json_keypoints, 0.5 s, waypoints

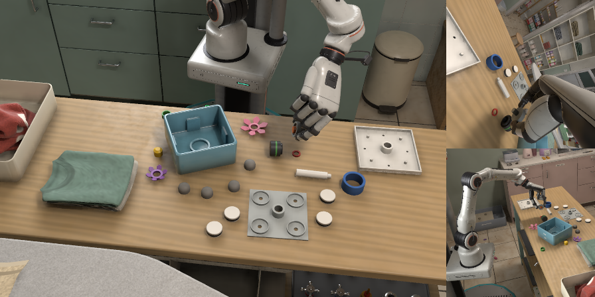R 551 373 105, 14 -46 -88, 94 34 -2, 21, tips 21 38 176, 21 97 178, 9 64 89, -15 61 80, -31 59 72. Camera 1607 500 1087, -66 -22 -72, -32 95 1
{"arm": {"points": [533.7, 427.7, 210.3, 531.4, 365.8, 105.4, 570.4, 379.7, 104.5], "thumb": [21.4, 37.6, 176.2], "index": [21.0, 96.9, 177.7], "middle": [9.2, 63.9, 88.7], "ring": [-14.8, 61.0, 79.6], "little": [-31.2, 59.3, 72.2]}}

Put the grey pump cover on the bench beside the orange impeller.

{"arm": {"points": [526.6, 432.9, 206.5, 526.7, 397.6, 91.1, 548.1, 411.9, 89.6], "thumb": [22.4, 49.3, 173.6], "index": [22.7, 84.6, 175.0], "middle": [9.2, 63.5, 88.9], "ring": [-14.7, 60.8, 79.7], "little": [-30.5, 59.2, 72.1]}}
